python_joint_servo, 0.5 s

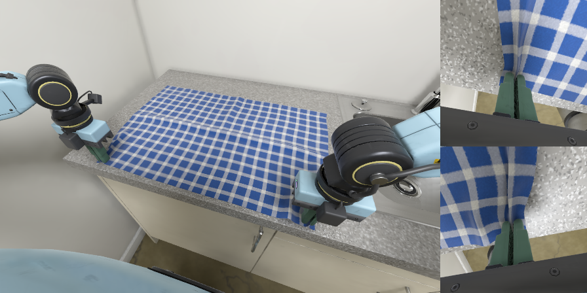R joints 112 29 -121 130 -88 63 -85, 303 -108 14, 0 0 -100, 1 -100 0, 3. L joints 76 91 -84 123 86 -84 33, 309 430 14, 0 0 -100, 2 -100 0, 2. Torso joints 273. Camera 97 24 396, 66 21 -72, 30 -95 0
right.servo_j([1.958, 0.509, -2.118, 2.277, -1.528, 1.094, -1.488])
right.gripper.move(0.003)
left.servo_j([1.331, 1.587, -1.468, 2.144, 1.502, -1.458, 0.582])
left.gripper.move(0.002)
torso.move(0.273)

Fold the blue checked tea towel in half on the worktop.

right.servo_j([1.981, 0.521, -2.098, 2.280, -1.500, 1.110, -1.504])
right.gripper.move(0.005)
left.servo_j([1.348, 1.601, -1.442, 2.154, 1.520, -1.476, 0.577])
left.gripper.move(0.000)
